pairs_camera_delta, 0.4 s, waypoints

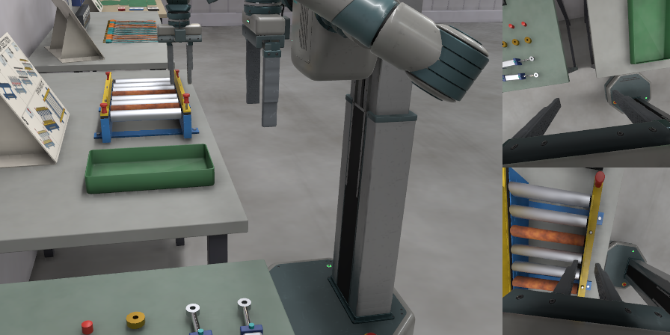R -216 -269 1717, -1 93 38, 98 -6 19, 41. L 17 -107 999, -1 92 39, -19 -38 90, 128. Base. Camera 544, 1 -92 -39

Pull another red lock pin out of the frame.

R: position x=-34 y=-58 z=+163 rotation rx=+0.4 ry=+0.1 rz=+0.1 | L: position x=+0 y=-1 z=+1 rotation rx=-0.1 ry=+0.0 rz=+0.0
